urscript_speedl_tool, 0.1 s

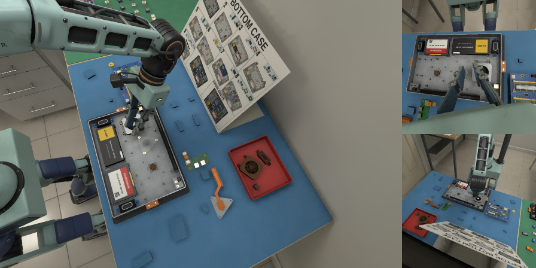R -158 569 249, -39 86 -34, -65 0 76, 25. Camera 632, 8 92 37, 100 -8 0

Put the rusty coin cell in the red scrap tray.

speedl(in_tool([0.057, -0.143, 0.032, 0.78, 0.01, -1.25]), a=5)
rq_move(208)
